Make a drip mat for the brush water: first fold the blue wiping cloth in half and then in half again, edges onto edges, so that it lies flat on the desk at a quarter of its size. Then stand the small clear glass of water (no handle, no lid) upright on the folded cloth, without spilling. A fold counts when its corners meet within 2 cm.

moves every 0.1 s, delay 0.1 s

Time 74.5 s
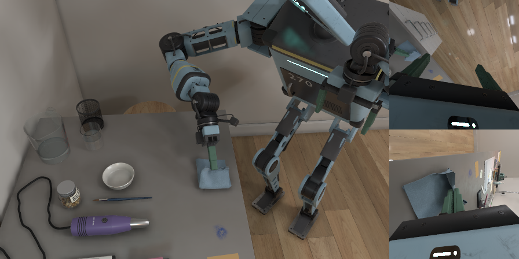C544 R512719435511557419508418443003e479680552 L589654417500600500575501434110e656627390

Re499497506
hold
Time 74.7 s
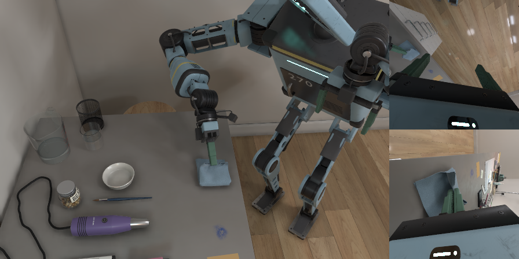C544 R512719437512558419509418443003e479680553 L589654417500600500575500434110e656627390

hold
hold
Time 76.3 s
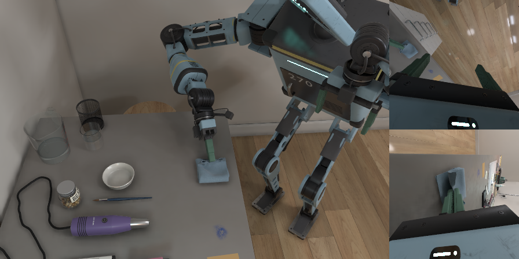C544 R511725445515558420511418443003e480679562 L589654417500600500575500434110e656627390

hold
hold
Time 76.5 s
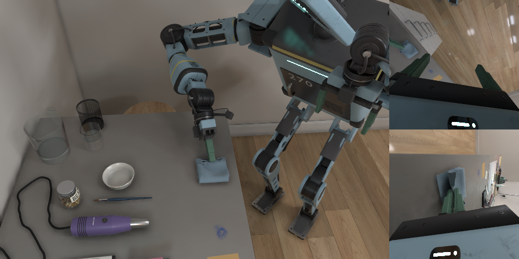C544 R511725445515558420511418443014e480679562 L589654417500600500575500434110e656627390

hold
R500499502
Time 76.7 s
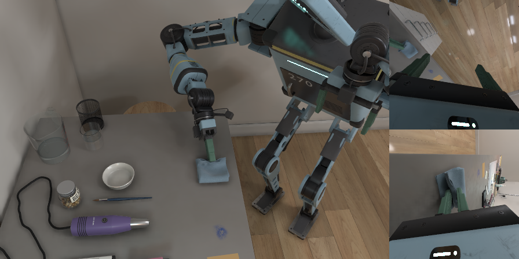C544 R511725445515558420511418443014e480679562 L589654417500600500575500434110e656627390

R499497509
R497493516501500500500
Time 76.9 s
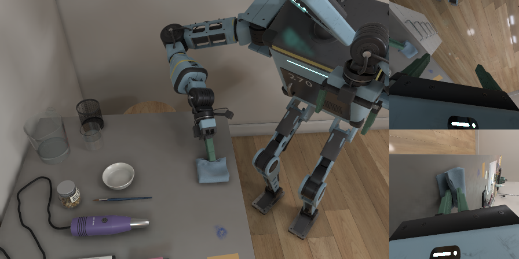C544 R511724447515558420511418443014e480679563 L589654417500600500575500434110e656627390

R496487516509500502500
R497483512519500504500
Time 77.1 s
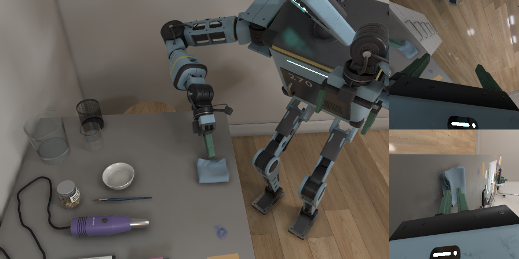C544 R510721451514562423511422439014e479675566 L589654418500600500575500434110e656627390

R500481504526500505500
R501482499531499506540e493471449
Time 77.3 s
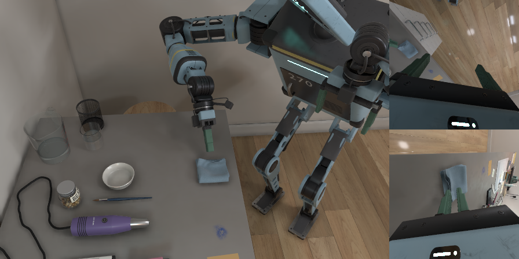C544 R510717452511576435513435426014e478670560 L589654417500600500575500434110e656627390

R502482495532499507540e497468438
R503483494531500508540e504469433
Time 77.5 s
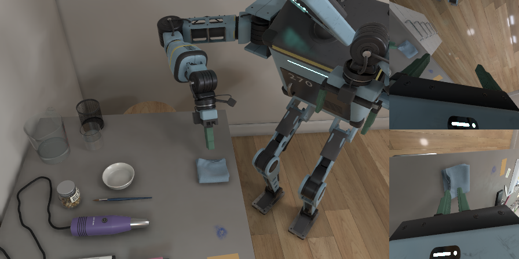C544 R510713451508589455516454412031e477663547 L589654417500600500575500434110e656627390

R504487495526500507540e507477445
R503491496519500505540e508484460
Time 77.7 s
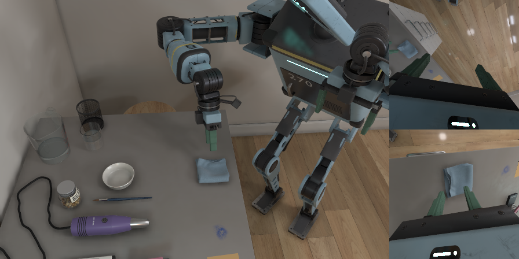C544 R511710450503596474518474405060e478658535 L589654417500600500575500434110e656627390

R501496498510500503537e506490477
hold
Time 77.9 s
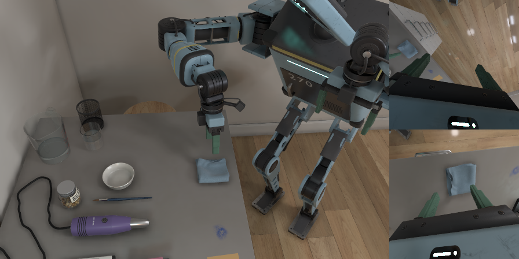C544 R511709449501598482518482403089e480655529 L589654417500600500575500434110e656627390

hold
hold
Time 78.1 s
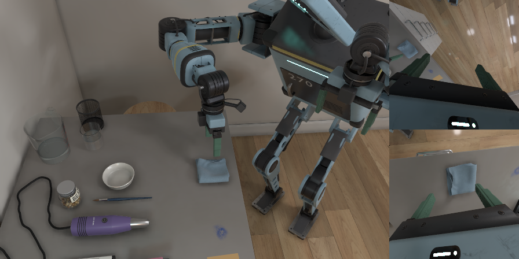C544 R511709449501598483518483403097e480655529 L589654417500600500575500434110e656627390

R483497502499496502500
R464495505499492504500
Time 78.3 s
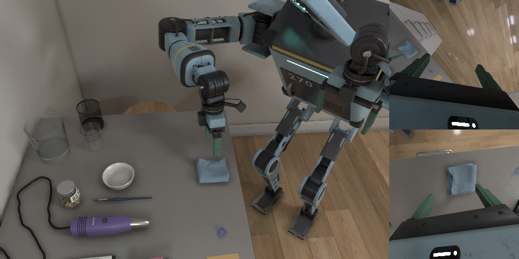C544 R508708449500598482521483404097e479655531 L589654417500600500575501434110e656627390

R451493507498489506500
R445492508497487507497
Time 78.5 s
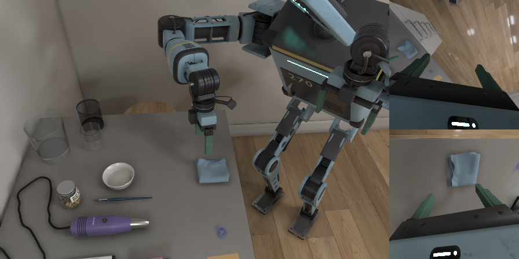C544 R498707451497598481529483406097e478655536 L589654417500600500575500434110e656627390

R443491508497486507500e497496524
R443491508498487507500
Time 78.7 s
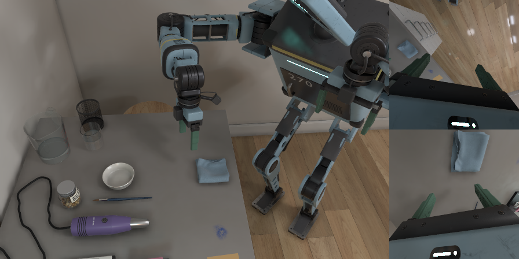C544 R485705453495598479540482410094e477655541 L589654417500600500575500434110e656627390

R442491508498487507500
R443492509498486507500
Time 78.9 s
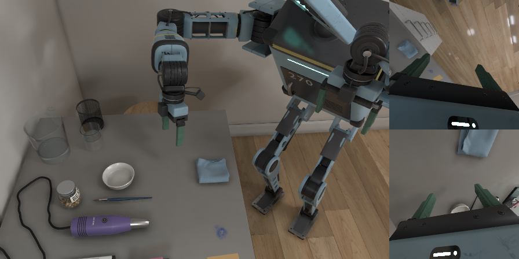C544 R473703455492597477550484415094e477655545 L589654417500600500575500434110e656627390

R442491509497485507500
R442492508497485508497
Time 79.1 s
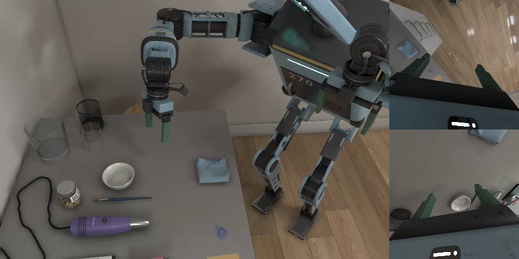C544 R460701458490596474560485421094e477655548 L589654417500600500575500434110e656627390

R443496508497485508500
R443499507497485508500e500501502
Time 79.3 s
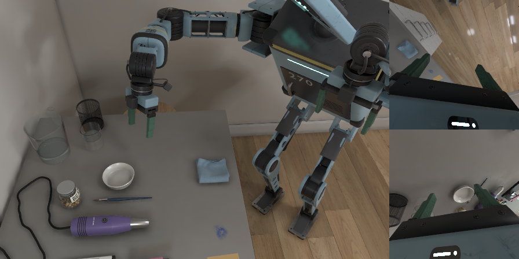C544 R447700460487595471569487429091e477656549 L589654417500600500575500434110e656627390

R442501507497485508500e500500496
R442501508497484509500
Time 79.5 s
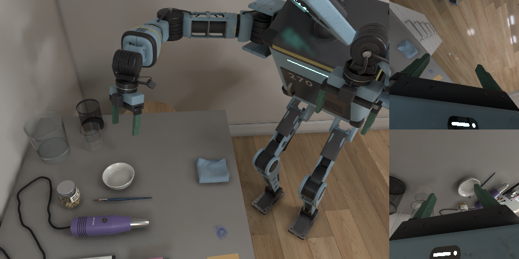C544 R434700462486593467578490438091e477656548 L589654417500600500575500434110e656627390

R445502507497484509500
R448504506497484509497
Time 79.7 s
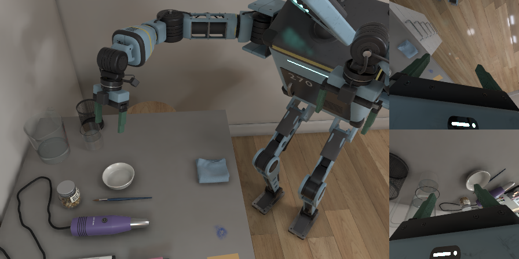C544 R422700464484592463585494448091e477657545 L589654417500600500575500434110e656627390

R456503504497487507500
R466502504498490505500
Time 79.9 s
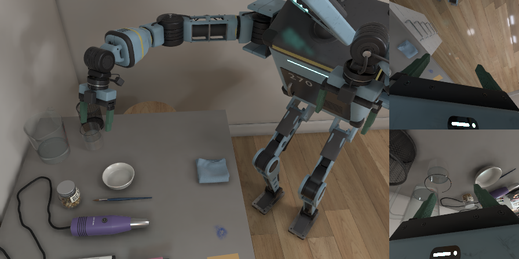C544 R412701465484590460590497457088e477659539 L589654417500600500575500434110e656627390

R481500501499494504500
R493500499
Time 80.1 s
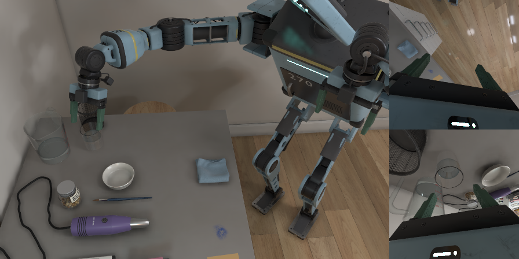C544 R407701466483589458593499462088e478659535 L589654417500600500575500434110e656627390

R499500499
hold
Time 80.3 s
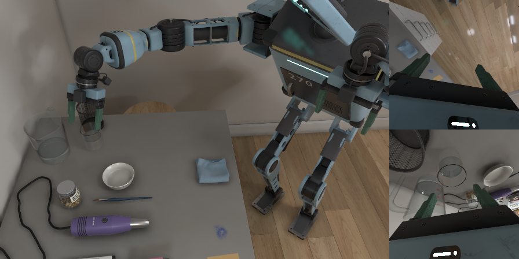C544 R407701466483589458593500462088e478659534 L589654417500600500575500434110e656627390

hold
hold
R502511501
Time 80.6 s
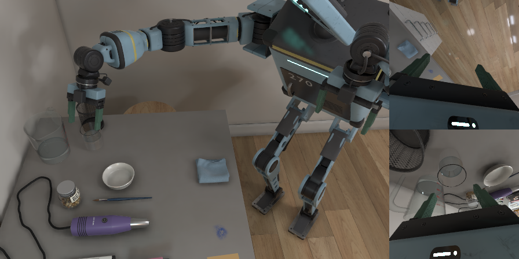C544 R407701466483589458593500462088e478659535 L589654417500600500575500434110e656627390

R503522503
R502529503
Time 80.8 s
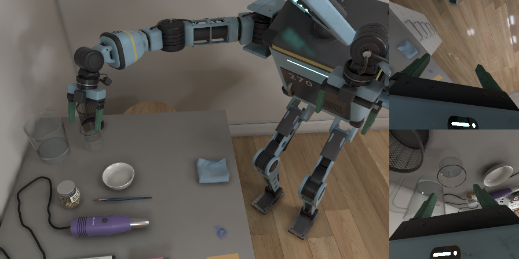C544 R408705466483589458593500462088e478661537 L589654417500600500575501434110e656627390

R501531502
R501527500
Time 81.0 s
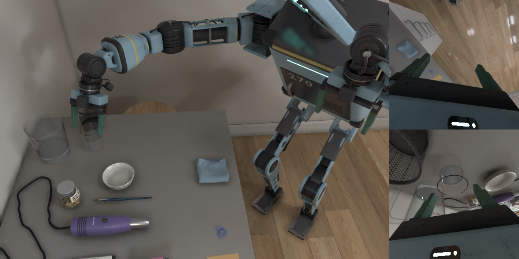C544 R408711467483589458593500462088e478665538 L589654417500600500575500434110e656627390

R501519500
R500510500
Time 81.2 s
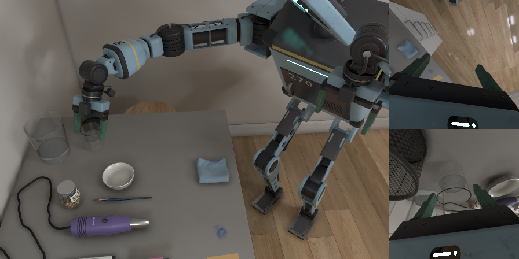C544 R408717467483589458593500462088e478667538 L589654417500600500575500434110e656627390

R500503500e499498499
hold
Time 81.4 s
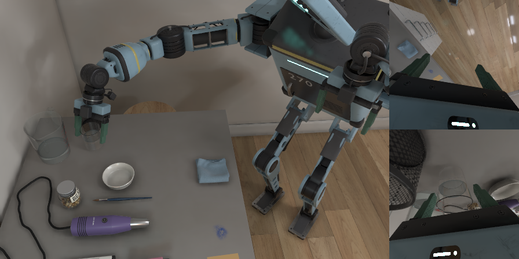C544 R408718467483589458593500462088e478667538 L589654417500600500575500434110e656627390

R500499500500500500496
hold
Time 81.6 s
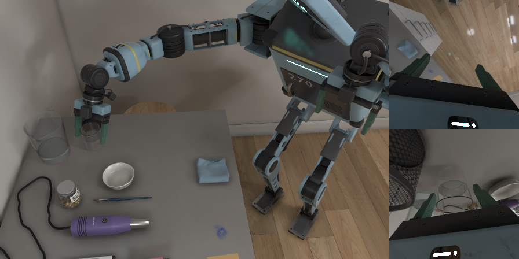C544 R408718467483589458593500462088e478666538 L589654417500600500575500434110e656627390

R500500500500500500496
hold
